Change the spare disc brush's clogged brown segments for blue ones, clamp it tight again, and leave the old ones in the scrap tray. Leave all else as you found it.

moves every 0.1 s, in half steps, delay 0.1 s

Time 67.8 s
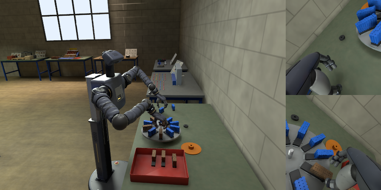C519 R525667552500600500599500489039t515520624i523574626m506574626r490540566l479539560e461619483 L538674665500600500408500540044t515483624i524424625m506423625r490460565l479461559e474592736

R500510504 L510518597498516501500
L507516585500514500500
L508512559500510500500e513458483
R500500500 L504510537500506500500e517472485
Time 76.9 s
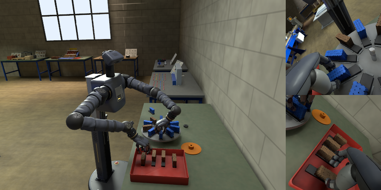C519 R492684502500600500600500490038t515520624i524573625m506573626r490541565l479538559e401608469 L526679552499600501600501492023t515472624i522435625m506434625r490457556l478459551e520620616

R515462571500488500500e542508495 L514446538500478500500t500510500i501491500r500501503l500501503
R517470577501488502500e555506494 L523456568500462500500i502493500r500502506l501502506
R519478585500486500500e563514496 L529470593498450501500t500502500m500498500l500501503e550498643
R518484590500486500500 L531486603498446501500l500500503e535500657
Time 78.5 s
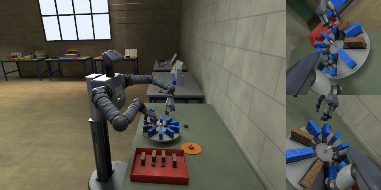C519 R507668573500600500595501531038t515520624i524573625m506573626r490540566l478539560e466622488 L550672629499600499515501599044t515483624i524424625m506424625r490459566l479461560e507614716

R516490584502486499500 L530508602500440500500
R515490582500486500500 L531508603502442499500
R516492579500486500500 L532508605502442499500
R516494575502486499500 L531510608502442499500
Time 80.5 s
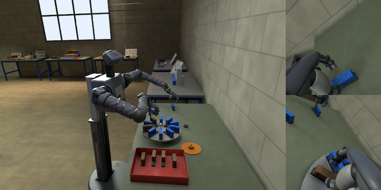C519 R514669608500600500587500550038t515520624i524573625m506573626r490540566l478539560e486624514 L577684718500600500400500498044t515483624i524424625m506424625r490459566l479461560e481604734

hold
hold
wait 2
R497500499
hold
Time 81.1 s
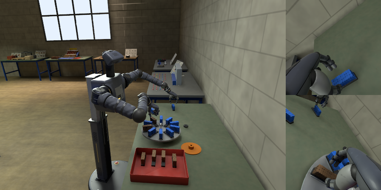C519 R514669608500600500587500550038t515520624i524573625m506573626r490540566l478539560e486624514 L576684717500600500400500498044t515483624i524424625m506424625r490459566l479461560e481604734

hold
hold
R502516499t500497500i500504500m500503500 L498516497
R502532499 L497532495500498500500
R500542500 L498542497
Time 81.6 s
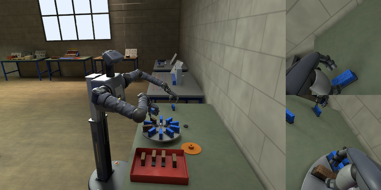C519 R514670608500600500587500550040t515519624i524573625m506574626r490540566l478539560e486625514 L576685717500600500400500498044t515483624i524424625m506424625r490459566l479461560e481604734

R500540500 L499542498
R502532499 L498532501
R502520499 L499520498
L500510500
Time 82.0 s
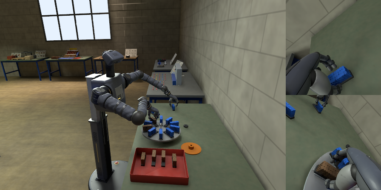C519 R514678608500600500587500550045t515517624i524576625m506576626r490540566l478539560e485629514 L576694717500600500400500498044t515483624i524424625m506424625r490459566l479461560e484606733

R499502498
hold
hold
Rt500505500i500496500m500495500 Lt500496500i500504500m500504500
Rt500513500i500488500m500487500 Lt500488500i500512500m500512500
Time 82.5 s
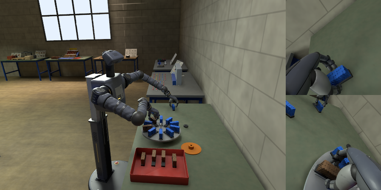C519 R514680608500600500587500550044t515517624i524576625m506576626r490540566l478539560e484630514 L576695717500600500400500497044t515483624i524424625m506424625r490459566l479461560e484607732

Ri500488500m500487500 Li500512500
Rt500511500i499487500m500488499 Lt500489500i500513500m500512500
Rt500504500i499494500 Lt500492500i500506500m500505500
Rt501500500i500499500m500498499 Lt500502500i500501500m500502500
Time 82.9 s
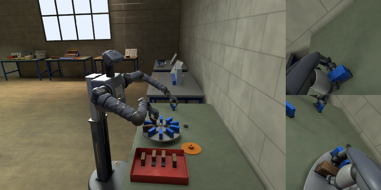C519 R514679608500600500587500550021t515528625i524564626m506564626r490540566l478539560e484630514 L576695717500600500400500497021t515472624i524436626m506436625r490459566l479461560e484607732

Rt502516495i499494498m500493497r500500499l501500499 Lt501487496i499507497m500506497r500500499l500500499
Rt504529488i498488495m499487494r500500497l501500497 Lt503473489i498514494m499512494r500500497l500500497
R500496500t504535485i497484494m499483492 L499498498t505463483i497519493m499517492l501500497
R500474500i497484493r500500497l501500497 L495482491500504500500i497518493m499517492r500500497
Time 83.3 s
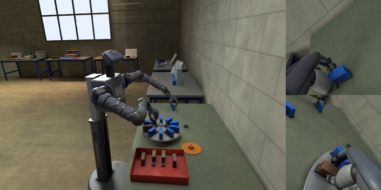C519 R514680608500600500587500550018t515530624i524563625m506563626r490540564l479539558e484630514 L576695717500600500400500497017t515470624i524438625m506438625r490459564l479461558e484607732

R498446497t504535483i497480492m499480490r500500497l501500498 L488466481500512500500t505464483i496520492m499518491r500500497l501499497
R497426480500502500500t504535484i498481493l500500498 L479458461500526500500
R498422462500504500500t504534485m499481491r500500497l500500498 L470462443500538500500t504466484r500500497l500500498
R496434437500508500500t504532485i498482493l500500498 L463468431500544500500t504467485i497520492m499517492r500500497l500500498
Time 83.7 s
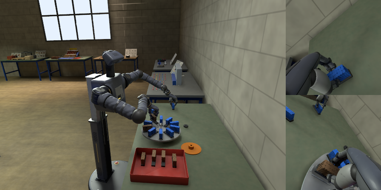C519 R514670606500600500587500549017t515531624i523563625m507563626r490540561l479539555e486624513 L574690713500600500400500507017t515469624i523438625m506438625r490459561l479460555e481604734

R494452414500512500500t503531487i498484494m498482492r500501497l500501498e462474434 L458472427500548500500t504468486i498519493l500500498
R492474399500514500500t503529488i498485494m498483492l500501498 L455472427500552500500t504469487m499516493r499499498l500499498
R491490393498514501500t503528489i498486495m498484493l500501498 L455472427500552500500t503470487i498518493r499499498
R492498388498516501500t503527489m499485493r499501499 L456474424498552501500t503471488i497517494m499515493l500499499
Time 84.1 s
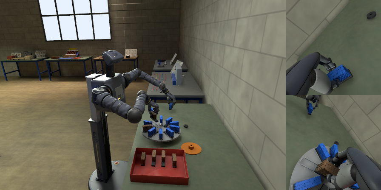C519 R513659590500600501591499542017t515530624i524562625m506563626r491541558l479540553e478618499 L566683698500600501409500541017t515470624i524438625m507437625r490459558l479460553e477601735

R494502387500516500500t503526490i497487495r499501499l500501499 L456476424498552501500r500499499l500499499
R493506389500516500500i497487496 L454476425498552501500t503472489i497516494
R493506394500516500500r500501499l500501499 L454476425498552501500t503473489r500498499l500499499
R493506394500516500500t503528489i498486495 L457478426498554501500m498514493
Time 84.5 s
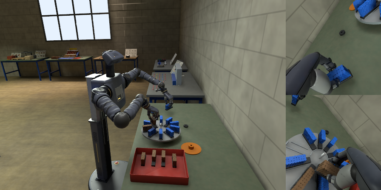C519 R511660563500600500595500530018t515530624i523563625m505562626r490542557l478541551e455615479 L555678680501600500434500575017t515470624i524438626m507437625r490458556l478459551e477600735

R494504391498514501500 L459478426501554502500
R493504389498514501500 L461480425501552502500
R492506388500516500500 L460480424498550501500t503471489m500514494
R492506388500516500500 L457480423498552501500t504470488i497517494m500515494
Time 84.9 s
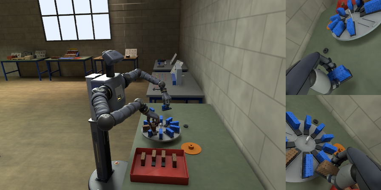C519 R510661543500600500598500521017t515530624i523563625m505562626r490542556l478542551e439613472 L547673666500600501463500593017t515470624i524438625m505438625r490457556l478458551e480602734

R492506388500516500500 L457476423500552500500
R492504388500516500500 L457476426500552500500
R492504388500516500500 L457476426500552500500t503471488m499514493e552522470
R493506389498516501500 L454476425499552503500t503472489i498516494e556522465
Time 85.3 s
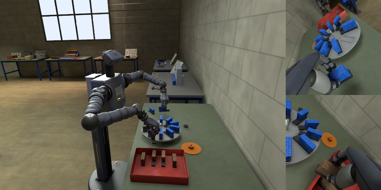C519 R508662516500600501600500507017t515530624i523563625m505562626r490542556l478542551e416609468 L537668648501600500506500600017t515470624i523438626m506438625r490457556l478458551e491608729

R495508393498516501500t502528489i498485495r500501500 L454476425499552503500e559520462
R494512398500514500500 L455476427500552500500
R491518402500514500500 L458476427500552500500t503473490m500513494
R492526411500512500500 L458478427500550500500
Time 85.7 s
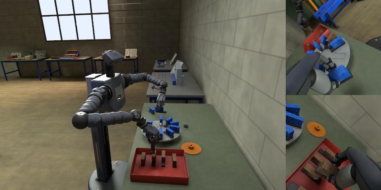C519 R507664493500600500600500496017t514530624i523563626m505563626r490543556l478542551e406606468 L528663632501600500543500590017t515470624i524438626m506438625r490457556l478458551e504613719

R495536423500510500500 L459482426500550500500
R497550441499508498500t502527490 L460492428500550500500i497514495
R496560460499506498500 L462504430499546503500
R497562480 L467520438499540503500
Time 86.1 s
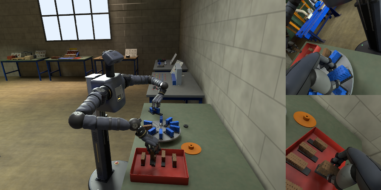C519 R506672479500600501599500490017t514530624i523562626m505563626r490543556l478542551e404607468 L520660618501600500570499571017t515471624i524438625m507438625r490457556l478458551e515617707

R500560496 L471534450500534500500i498515495e535520434
R501562502 L481548469500522500500t503472489
R499562503 L491552485500512500500
R498552501 L495550496
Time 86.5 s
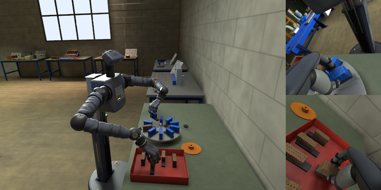C519 R506687477500600500599500489018t514530624i523562625m505562626r490543556l478542551e408611468 L514669607500600501586500551017t515470624i524438626m507438625r490457556l478458551e522623693

R498538501 L496540500
R498522501 L499522503
hold
hold
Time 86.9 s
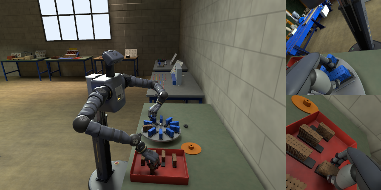C519 R506694477500600500599500489018t514530624i523562625m505562626r490543556l478542551e409613469 L513676607500600501586500550017t515470624i524438626m507438625r490457556l478458551e522626693

Lt503473490
Rt502520494i499490497m500489496 L500500500
Rt500507498i500497499m500496499 L501506502
Rt500499500i500501500m500501500 L504512502501500502500
Rt500498500i500502500m500502500 L504514502
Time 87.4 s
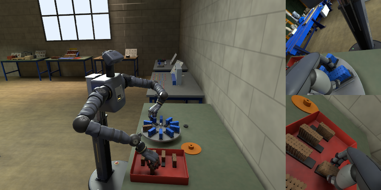C519 R506694477500600500599500489019t514529624i524562626m505563626r490543556l478542551e409613469 L513676607500600500586500550017t515471624i524438626m507438625r490457556l478458551e521626693

Rt500497500i500503500m500503500 L500514500
Rt500497500i500504500m500504500 L497514499
R500500500t501492500i500509500m500509500r500498503l500498504 L497512499
Rt501494500r500499503l500499503 L500506500
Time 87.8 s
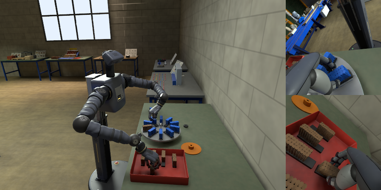C519 R506694477500600500599500489027t513525624i524567626m505567626r490543556l478542551e409613469 L514679607499600501586501550017t515471624i524438626m507438625r490457556l478458551e521627692

Rt501496500m501505499r500498507l501498506
Rr500500504l501499503
Rr500500502l500500502
R501496502501502502500r500500502l500500502 Lt502480493i498511496m499509496
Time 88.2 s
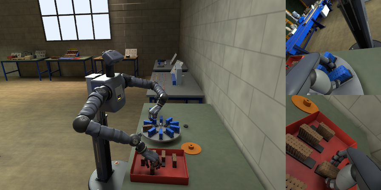C519 R506694477500600500599500489039t514520624i524573626m506573625r490541562l479539556e409613469 L514680607499600501586501550017t515471624i524439626m507438625r490457556l478458551e521627692

R502472503501504502500l501499502 L500500500t501493498i499504499m500503499
R504448510500512500500l501499503 Lt500501500i500499500m500499500
R500444526500532500500r500500502 L501498502t500502500i500498500m500498500
R496452543498552501500e508490498 L501494502t500503500i500497500m500497500
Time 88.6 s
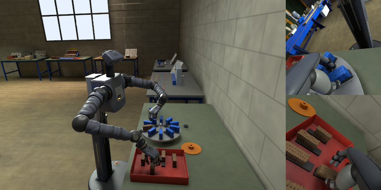C519 R506687478500600501598500482039t514520624i524573626m506573625r490541564l479539559e408612468 L514680607499600501586501550020t515473624i524437626m507437625r490457556l478458551e521627692

R497462549498562501500r500499501e527500498 L501476502t500503500i500496500m500496500
R501468551500564500500r500499501 L501458506500496500500t500510500i500488500m500489500r500502503l500502504
R499480552500564500500 L503454520501480502500i500488500m500489500l500501503
R499484552500564500500 L500460535504462502500t500506500r500502507l501502506
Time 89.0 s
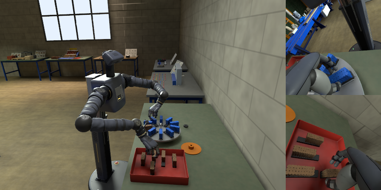C519 R505679490500600501577500436039t514520624i524573626m506573625r490540566l479539560e416613468 L514672609498600501583501555039t515481624i524426626m507427625r490459558l478460553e520624696

R497486553498564501500 L500472547505452504500i500497499r500500504l501500503e464468571
R496488554499564503500 L501484551503450505500r500500503l500500503
R497490553499564503500 L502496553503448505500r500500502l500500502
R496492551501564502500e591526526 L501500551503448505500r500500502
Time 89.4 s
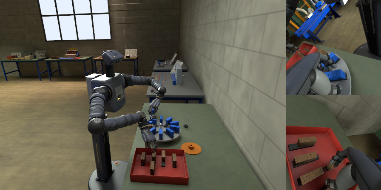C519 R505676501501600500540500408039t514520624i524573626m506573625r490540566l479539560e433620472 L514668619495600503558501582044t515483624i524423625m507424625r490459563l478460557e511618711

R495492550501564502500e596502530 L501502551503450505500r500500502
R495492550499564503500e596482530 L501504551503450505500r500500502l501500501
R496492551499562503500e599456535 L502506553501450506500
R496494551500564504500e593440537 L502506553501448506500r500501501
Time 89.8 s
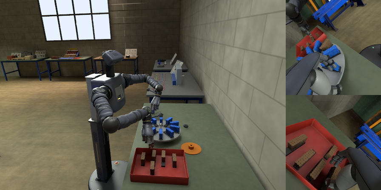C519 R504675510501600500500500400039t514520624i524573626m506573625r490540566l479539560e447619476 L514669629491600502528500596044t515483624i524423625m507424625r490459565l479460559e501614721

R498492550499566503500e583442540 L504506552501448506500l500501501
R499494552501564502500e571460543 L504508552501450506500
R497494553501564502500e556470538 L504508552500450507500
R496492551502564503500e548466536 L502508553499450506500
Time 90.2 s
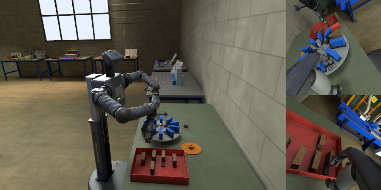C519 R504673521501600499455500411039t514520624i524573626m506573625r490540566l479539560e465609484 L515671640485599498490500600044t515483624i524423625m507424625r490460566l479461560e486606731

R495490550501564502500 L500508554499448506500
R495492550503564501500 L497506553499448506500
R495494550503564501500e535432535 L499506555498450504500e428460516
R497494549501564502500e534414536 L499506555496450505500
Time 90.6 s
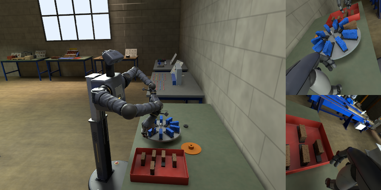C519 R502672532500600500419500441039t514520624i524573626m506573625r490540566l479539560e473606491 L515672651483598491454500589044t515483624i524423625m507424625r490460566l479461560e472596737

R502488548500566500500e519458523 L501508556496448505500
R499492552502564499500 L500510554496448505500
R499492548502564499500 L498510550496450505500
R496494547503564501500 L497508553496450505500
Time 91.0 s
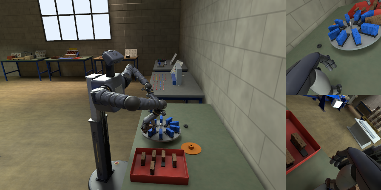C519 R502669544500600499400500490039t514520624i524573626m506573625r490540566l479539560e478596496 L515674664485597480421501562044t515483624i524423625m507424625r490460566l479461560e456586738

R495492550502564499500 L499508555495450503500
R494492551500564500500 L497508556495448503500
R494492551500564500500 L497508553495448503500
R495492550502562499500e484512482 L499510552497448502500
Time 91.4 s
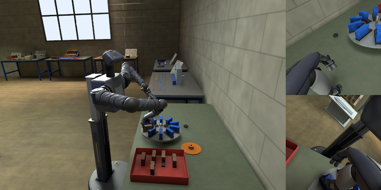C519 R501668553500600499405500531039t514520624i524573626m506573625r490540566l479539560e477597495 L514676674491596473405500533044t515483624i524423625m507424625r490460566l479461560e448584738

R495492550502562499500e485510483 L501512551496448500500
R496494551502564499500e481500481 L501512551496448500500
R496496551502564499500 L499512552494448501500
R497496549502564499500 L497512553493450500500
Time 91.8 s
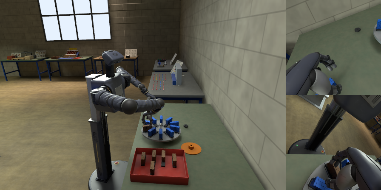C519 R500667566500600500434500575039t514520624i524573626m506573625r490540566l479539560e473598491 L515679686503594467401500490044t515483624i524423625m507424625r490460566l479461560e426598736

R498498546502564499500 L499516552494450499500
R498502543500562500500 L500520549496452498500
R500512538502550499500 L499524536497464499500e471546483
R499518529502536499500 L500524523497478499500e494518494
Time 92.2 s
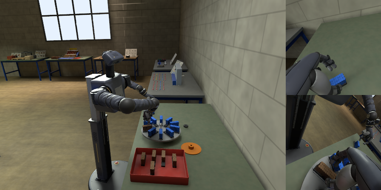C519 R500667574499600500468500595039t514520624i524573626m506573625r490540566l479539560e471596489 L515682695515593466408500460044t515483624i524423625m507424625r490460566l479461560e416609732

R499514514502518499500 L502516511500490500500e502508499
Le500504500
hold
R499500498500500500500
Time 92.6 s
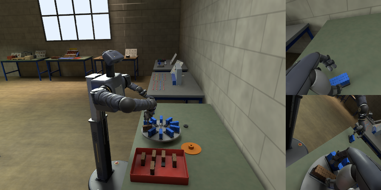C519 R500669577500600501479499598039t514520624i524573626m506573625r490540566l479539560e471595489 L515685697517593467411500454044t515483624i524423625m507424625r490460566l479461560e415611731

hold
R500504500t501497500i500503500m500503500 L500504500
R498518501 L500518500e509502504
R498532501t500498500 L500532500e516504507
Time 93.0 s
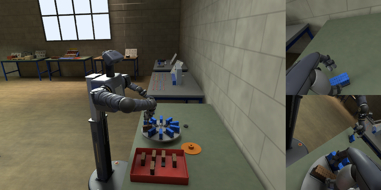C519 R500670577500600500479500598041t515519624i524575626m506575625r490540566l479539560e471595489 L515685697517593467411500454044t515483624i524423625m507424625r490460566l479461560e415612731

R500540500 L500540500e514516503
R501542502 L500542500
R500532500 L499532498
R499520498499500498500 L499520498
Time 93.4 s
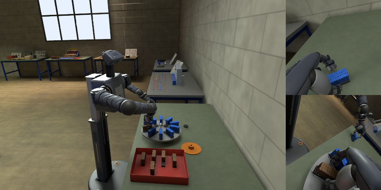C519 R500678577499600500479499598044t515517624i524576626m506576625r490540566l479539560e472599490 L515694697517593467411500454044t515483624i524423625m507424625r490460566l479461560e418615732

R501510497 L499510498
hold
R500500500
hold
Rt500505500i500495500m500496500 Lt500496500i500503500m500504500
Rt500513500i500487500m500488500 Lt500488500i500511500m500512500
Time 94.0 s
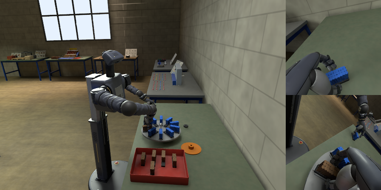C519 R500680577500600500479500598044t515518624i524576626m506576625r490540566l479539560e473601491 L515696697517593467411500454044t515483624i524423625m507424625r490460566l479461560e418617731

Ri500487500 Lm500512500
Rt500511500i500488500m500488500 Lt500489500i500511500m500512500
Rt500504500m500495500 Lt500492500i500509500m500505500
Rt500498499i500499499m500498500 Lt500502500i500504500m499500500
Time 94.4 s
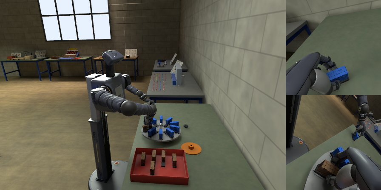C519 R500680577500600500479500598021t515528625i524564626m506564625r490540566l479539560e473601491 L515696697517593467411500454022t515472624i524435625m507436625r490460566l479461560e418617731

Rt501515495i498492497m500495497r500500499l500501499 Lt501494498i499501499m499504498
Rt503529490i497486495m499489495r500500497l500500497 Lt502478492i498508497m499511495r500499498l500499498
Rt505538483i497481493m499484492l501500497 Lt504465485i498514494m499517492r500500497l501500497
Rt505537483i497480492r500500497l501500497 Lt504463483i498517493m499519491r500500497l501499497
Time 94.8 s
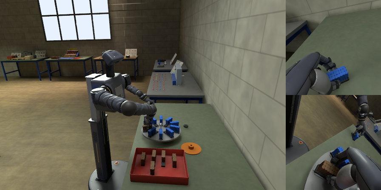C519 R500680577500600500479500598018t515529624i524562626m506562625r490540565l479539558e473601491 L515696697517593467411500454019t515471624i523437625m506437625r490460565l479461559e418617731

R500494500t505537483i497479492m499483492r500500497l501501497 L500496500i498518493r500500497l501499497
R499472498r500500497 L500480500r500500497
R498448497500494500500t504534484i496480492m499484492r500500497l500500498 L500460500r500500497l500500498
R492438484500474500500t504531487i495483493m499485493r500500497l500500498 L497440499r500500497l500500498
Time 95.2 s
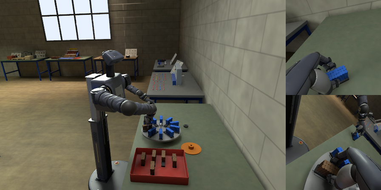C519 R500678577500600500479500598017t515530624i526561626m507563625r491540561l479540555e472599490 L515694697517593467411500454017t515469624i524437625m504438625r490460561l479460555e418616731

R487442468500454500500t505528489i495485494m499486494l500500498 L499430498500502500500
R488456458500442500500t505526491i496486495m498488495r499501498l500501498 L504428491r500499497l500499498
R491472454501438502500t505525491i498486495 L510430482500504500500
R492486456499438503500t504524491i498486495m499489495r500501499 L519436470500510500500t503465484l500499498
